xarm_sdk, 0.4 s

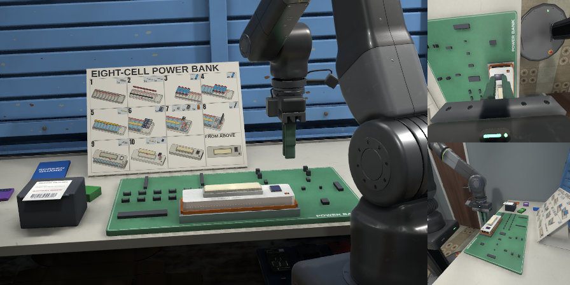R 470 -4 136, 0 0 -100, -97 23 0, 13. Camera -613 470 476, 93 -27 -26, -29 -96 -4
arm.set_servo_cartesian([470.1, -4.3, 136.3, -179.9, 0.3, -103.2])
arm.set_gripper_position(99)

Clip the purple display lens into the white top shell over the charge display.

arm.set_servo_cartesian([461.2, -42.3, 169.6, -180.2, 0.1, -103.2])
arm.set_gripper_position(538)
